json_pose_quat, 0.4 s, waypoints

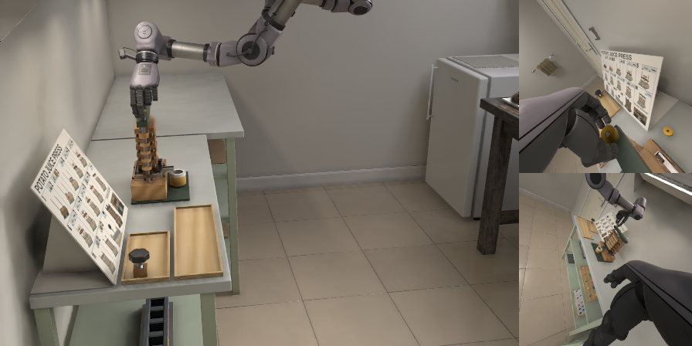R 347 -301 328, 1 0 -100, 38 93 0, 96, tips 15 -10 124, 26 103 125, 5 104 125, -11 40 66, -27 37 59. L 537 397 287, 1 -1 -100, 21 -98 1, 33, tips 14 -21 124, 22 -69 125, 5 -69 125, -11 -40 66, -27 -38 59. Base. Camera -217 1913 757, 24 -90 -37, -97 -25 -2
{"right": {"position": [0.347, -0.301, 0.328], "rotation": [0.003, 0.193, 0.981, 0.000], "gripper": 0.096, "thumb": [0.015, -0.010, 0.124], "index": [0.026, 0.103, 0.125], "middle": [0.005, 0.104, 0.125], "ring": [-0.011, 0.040, 0.066], "little": [-0.027, 0.037, 0.059]}, "left": {"position": [0.537, 0.397, 0.287], "rotation": [0.004, 0.994, 0.108, 0.004], "gripper": 0.033, "thumb": [0.014, -0.021, 0.124], "index": [0.022, -0.069, 0.125], "middle": [0.005, -0.069, 0.125], "ring": [-0.011, -0.040, 0.066], "little": [-0.027, -0.038, 0.059]}, "base": [0.000, 0.000, 0.000]}

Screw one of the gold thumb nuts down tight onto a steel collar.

{"right": {"rotation": [0.002, 0.193, 0.981, 0.001], "little": [-0.027, 0.038, 0.059]}, "left": {"position": [0.537, 0.397, 0.289], "rotation": [0.000, 0.987, 0.163, 0.000], "gripper": 0.027, "thumb": [0.015, -0.021, 0.124], "index": [0.022, -0.063, 0.125], "middle": [0.005, -0.063, 0.125]}}
